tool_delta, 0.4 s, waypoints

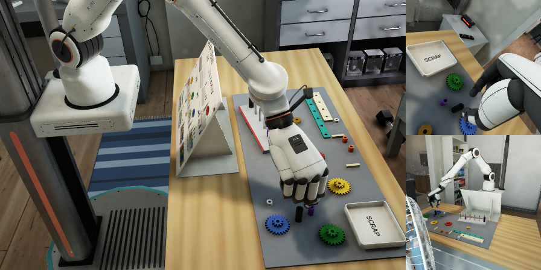R 191 736 657, -1 100 1, 46 1 -89, 14, tips 21 42 177, 22 92 179, 8 62 105, -14 57 94, -30 56 84. Base. Camera 842, -5 63 78, 100 7 0

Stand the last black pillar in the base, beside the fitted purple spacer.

R500501512499500500499t500500500i500500500m500500500r500500499l500500499 B500500500
